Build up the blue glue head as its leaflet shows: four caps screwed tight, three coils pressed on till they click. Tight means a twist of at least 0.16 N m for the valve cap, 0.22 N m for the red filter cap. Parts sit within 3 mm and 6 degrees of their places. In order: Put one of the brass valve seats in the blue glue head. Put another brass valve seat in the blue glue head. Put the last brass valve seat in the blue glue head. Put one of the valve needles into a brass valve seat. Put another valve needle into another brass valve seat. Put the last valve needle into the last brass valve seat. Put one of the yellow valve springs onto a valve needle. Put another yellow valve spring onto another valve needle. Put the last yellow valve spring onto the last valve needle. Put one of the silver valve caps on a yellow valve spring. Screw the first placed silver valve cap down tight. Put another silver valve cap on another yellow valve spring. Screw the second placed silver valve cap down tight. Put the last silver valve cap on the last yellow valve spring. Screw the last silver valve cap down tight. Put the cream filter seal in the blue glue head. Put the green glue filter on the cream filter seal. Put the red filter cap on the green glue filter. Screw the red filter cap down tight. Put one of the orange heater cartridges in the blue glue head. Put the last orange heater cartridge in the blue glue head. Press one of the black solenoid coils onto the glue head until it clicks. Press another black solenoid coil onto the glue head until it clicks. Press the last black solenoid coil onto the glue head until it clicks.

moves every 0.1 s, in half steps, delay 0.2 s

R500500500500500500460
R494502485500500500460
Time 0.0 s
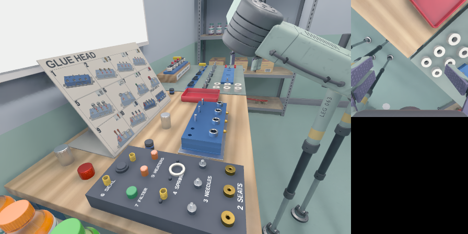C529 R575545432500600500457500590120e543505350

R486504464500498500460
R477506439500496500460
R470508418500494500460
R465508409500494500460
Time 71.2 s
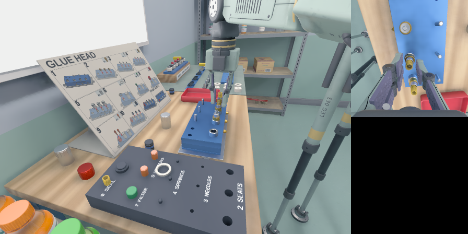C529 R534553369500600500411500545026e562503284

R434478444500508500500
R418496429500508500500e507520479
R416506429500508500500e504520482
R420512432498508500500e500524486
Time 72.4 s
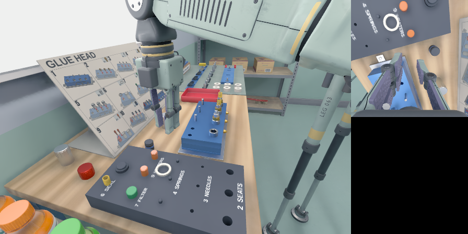C529 R489552330501600501419500559027e559515280

R421514426498510502500e474504533
R425514434498508504500e471508537
R434516446498506504500e469510540
R456518464e476510529
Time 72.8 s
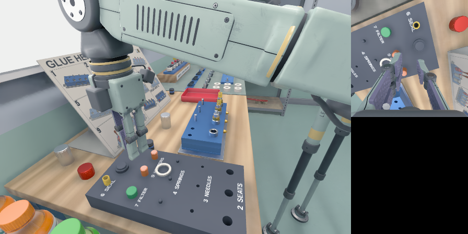C529 R471555313501600501423500564027e553517288

R474520479498504502500e490510515
R487516490
R494506497500500502500
hold
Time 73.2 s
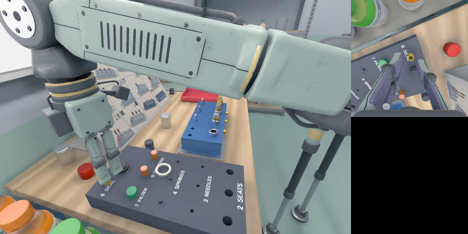C529 R463559306501600500425501567027e549519292

R500500502
hold
hold
R500512502
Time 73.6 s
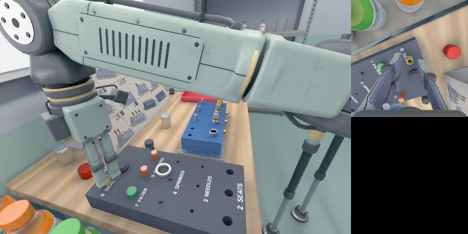C529 R463560306500600500425500566027e549520292

R501522504
R500524502
R500520500
R500514500
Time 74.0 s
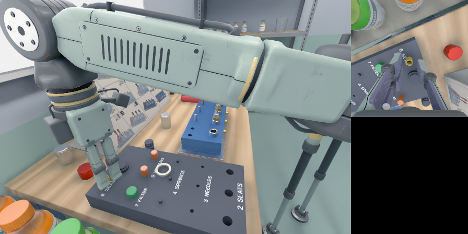C529 R463563307500600500425500566027e549522291

R500506500
R500502500
R500500500500500500479
R500500500
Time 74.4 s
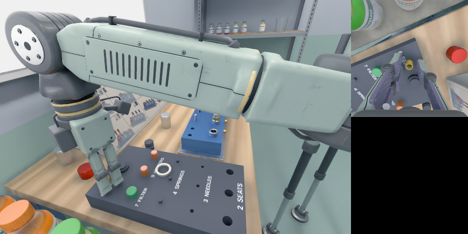C529 R463565307500600500425500566027e550523290

hold
hold
hold
hold
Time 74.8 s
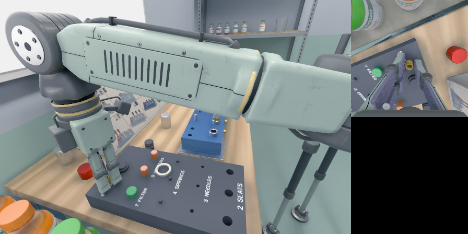C529 R463565307500600500425500566011e550523290

hold
hold
R507480505
R519462512
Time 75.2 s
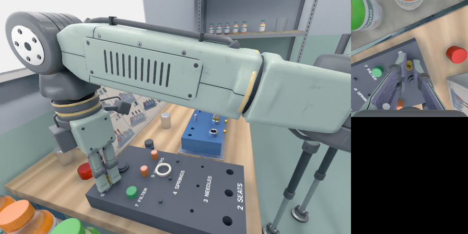C529 R463565307500600500425500566010e550523290

R543460529e526474473
R567468547
R584476557
R587484559e537490458
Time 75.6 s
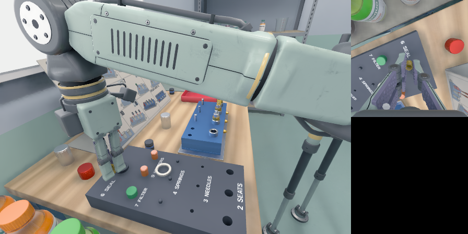C529 R470558311499600500425500566010e555518284

R587486561e532488468
R583482561e527486477
R583482563e524482483
R585482565
